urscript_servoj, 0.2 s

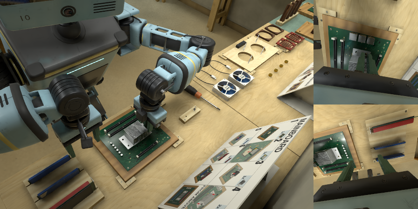R joints 140 39 -85 118 -70 97 -100, 416 -141 142, 0 0 -100, 1 -100 0, 70. L joints 124 28 -82 111 96 -98 -5, 444 81 66, -1 0 -100, 100 1 -1, 8. Torso joints 340. Base. Camera 779 -249 721, -45 49 -75, 66 74 8
servoj([2.4382, 0.6750, -1.4906, 2.0518, -1.2237, 1.6959, -1.7475]) # right
rq_move(94) # right
servoj([2.1647, 0.4829, -1.4284, 1.9411, 1.6697, -1.7076, -0.0894]) # left
rq_move(236) # left
set_torso([0.340])
set_base([0.000, 0.000, 0.0000])

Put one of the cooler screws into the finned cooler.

servoj([2.1601, 0.4836, -1.4306, 1.9449, 1.6649, -1.7042, -0.0872]) # left
rq_move(241) # left
